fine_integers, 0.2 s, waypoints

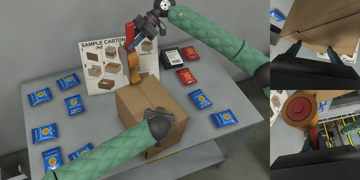R 929 110 434, -14 79 -60, -99 -14 6, 22. L 684 69 249, 58 -44 -69, 60 80 0, 88. Base. Camera 240 385 1110, 55 -25 -80, -39 -92 2
92939,11036,43418,-17913,16084,9507,2186,68388,6947,24852,7518,22308,-3211,8766,0,0,0

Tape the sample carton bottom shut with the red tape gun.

91318,10722,43696,-17975,15738,9077,0,68431,6970,24236,7539,22429,-3157,8767,15,-1,-1
